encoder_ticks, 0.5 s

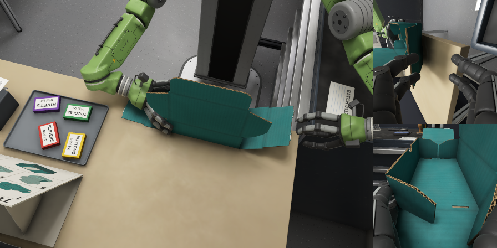R joints 16 3 40 34 117 -128 25, 494 -72 27, -3 96 -26, 100 4 5, 126, tips 19 -65 149, 18 86 138, -18 84 140, -18 -67 148. L joints 38 16 48 19 114 -155 -52, 493 302 56, 2 -83 -55, -2 55 -84, 50, tips 19 33 147, 18 -33 147, -18 -33 147, -18 33 147. Torso joints 704. Base. Camera 965 71 841, -45 -11 -88, -27 96 2
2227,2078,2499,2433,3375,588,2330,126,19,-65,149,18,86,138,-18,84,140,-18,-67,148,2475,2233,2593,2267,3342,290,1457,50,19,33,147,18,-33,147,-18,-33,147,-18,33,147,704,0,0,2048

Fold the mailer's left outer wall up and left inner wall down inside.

2226,2078,2498,2434,3373,591,2326,120,19,-46,153,18,67,146,-18,53,150,-18,-31,152,2467,2222,2575,2296,3322,315,1439,50,19,33,147,18,-33,147,-18,-33,147,-18,32,147,703,0,0,2048
